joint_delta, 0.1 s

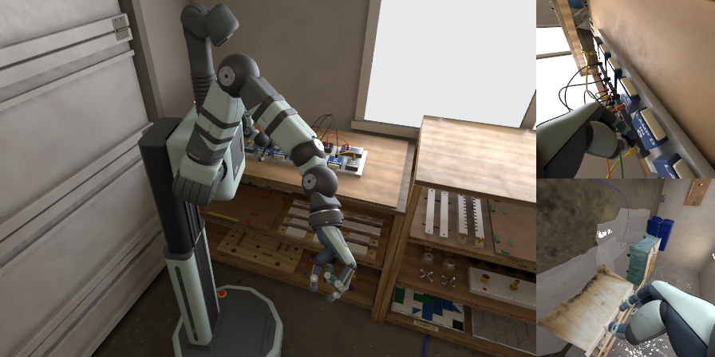R joints 161 -10 -25 118 27 -13 -28, 399 -481 451, -40 -66 -64, 90 -41 -14, 11, tips 12 22 104, 13 56 105, 5 36 62, -8 34 55. L joints 53 103 43 118 -49 55 -139, 169 598 96, -24 71 -66, -96 -26 8, 0, tips -2 -39 100, 15 -41 104, 5 -39 52, -8 -36 46. Torso joints 841. Base. Camera 374 -889 996, -14 80 -58, 99 15 -3

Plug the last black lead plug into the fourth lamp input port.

R500500500500500500500501t499500500i500500500m500501500r499500499 L496493492505476506486501t516489498i501510495m500500500r500500500 B500500500
